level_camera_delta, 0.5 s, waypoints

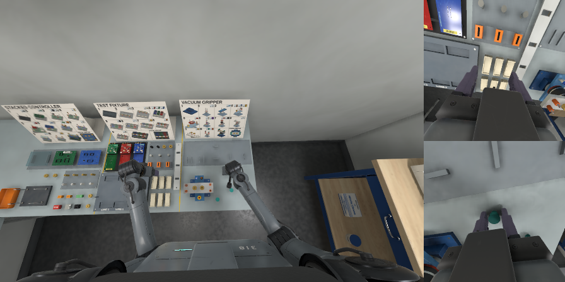R 110 959 97, 0 100 0, 100 0 3, 32. L -353 825 76, 0 100 0, 100 0 3, 71. Base. Camera 980, 0 95 31, 100 0 0

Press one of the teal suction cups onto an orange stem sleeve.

R499490500500500500480 L500500500 B500500500
